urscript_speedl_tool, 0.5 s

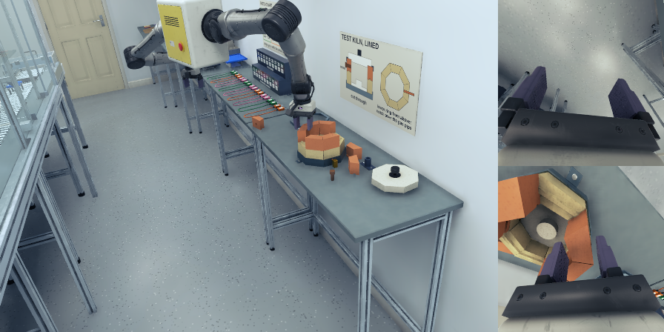R 150 656 1502, 0 100 0, -90 0 43, 44. L -418 684 2353, 0 100 0, 89 0 -46, 94. Base. Camera 1636, -6 48 88, 99 12 0

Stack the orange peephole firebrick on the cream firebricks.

speedl(in_tool([-0.139, 0.129, -0.027, 0.00, 0.00, -0.53]), a=5) # right
rq_move(123) # right
speedl(in_tool([0.000, 0.000, 0.000, 0.00, 0.00, 0.00]), a=5) # left
rq_move(0) # left
set_base([0.000, 0.000, 0.000])
